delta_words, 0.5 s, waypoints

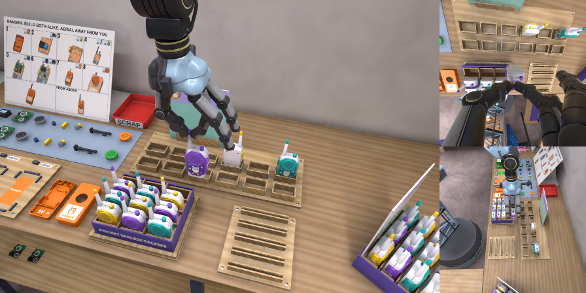R -55 416 511, 11 99 -2, 96 -11 -24, 1, tips 0 -13 175, 30 95 176, 0 11 178, -30 95 176. Camera 650, 2 67 74, 100 -3 0

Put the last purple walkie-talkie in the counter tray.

R left 102 down 13 near 9 tipaway 0 close 1t500527485i500499500m500459474r500499500
